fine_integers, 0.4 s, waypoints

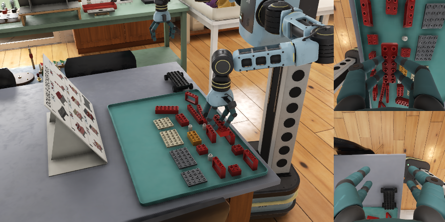R 459 -281 921, 0 0 -100, -98 -21 0, 80, tips 19 -48 131, 19 48 131, -19 48 131, -19 -48 131. L 333 478 870, 0 1 -100, 97 23 1, 18, tips 19 17 130, 19 -17 130, -19 -17 130, -19 17 130. Base. Camera 574 1417 1510, -6 -85 -52, -100 9 -3
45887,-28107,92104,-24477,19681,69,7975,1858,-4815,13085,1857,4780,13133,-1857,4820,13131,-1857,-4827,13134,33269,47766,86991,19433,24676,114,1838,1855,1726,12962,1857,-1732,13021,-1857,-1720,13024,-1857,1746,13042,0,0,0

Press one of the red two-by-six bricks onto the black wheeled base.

45909,-28128,92081,-24476,19680,64,8010,1858,-4814,13086,1857,4864,13121,-1857,4866,13123,-1857,-4923,13120,36276,30302,87507,19523,24584,31,330,1855,-272,12064,1857,1273,11419,-1857,1285,11422,-1857,-1253,11442,-11,13,1
